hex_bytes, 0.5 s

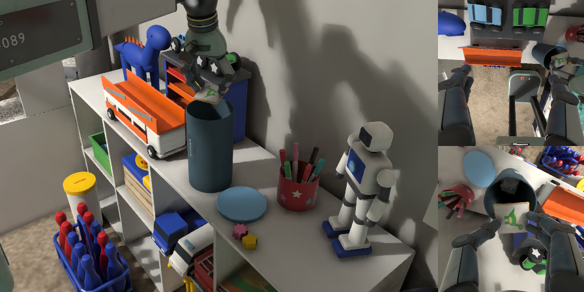R -14 391 809, 10 98 18, -88 0 48, 40, tips 0 -25 145, 12 32 147, -12 32 147. L -123 226 975, 0 100 0, 60 0 -80, 126, tips 0 75 145, 12 -74 147, -12 -74 147. Camera 650, 0 56 83, 100 -1 0

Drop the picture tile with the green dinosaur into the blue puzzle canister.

8867F8961800800800CBA80079A83380084181A80084081A800801800800800800000800800800800800800800800800
